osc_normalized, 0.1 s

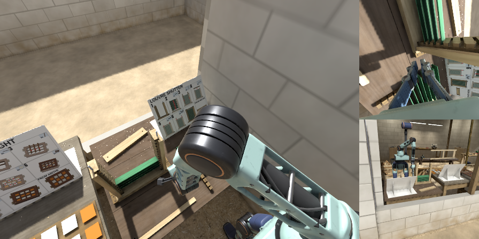R 484 140 134, 50 -10 -86, 86 1 50, 12. Base. Camera 225 285 948, 50 -34 -79, -55 -83 1

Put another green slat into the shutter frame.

[-0.035, -0.139, -0.022, 0.007, 0.104, -0.004, 0.83, 0.000, 0.000, 0.000]
